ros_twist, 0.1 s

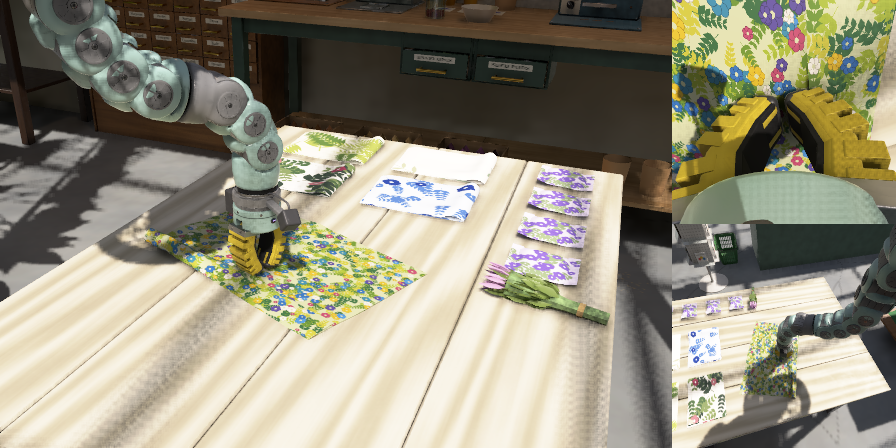R 472 60 18, -1 1 -100, -91 -41 0, 5. Camera 233 -797 513, 35 83 -44, 92 -39 2

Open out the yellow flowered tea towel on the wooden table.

twist: {linear: {x: 0.003, y: -0.002, z: -0.025}, angular: {x: 0.00, y: 0.00, z: 0.00}}
gripper: {position: 0.007}
